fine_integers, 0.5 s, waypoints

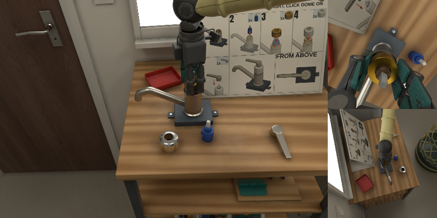R 828 -36 976, -1 -1 -100, -99 14 0, 48. Camera 272 209 1450, 70 -19 -69, -33 -94 -7
82802,-3631,97596,20493,-23688,40,4769

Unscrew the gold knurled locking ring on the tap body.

82805,-3650,97570,28444,-13089,-56,3793
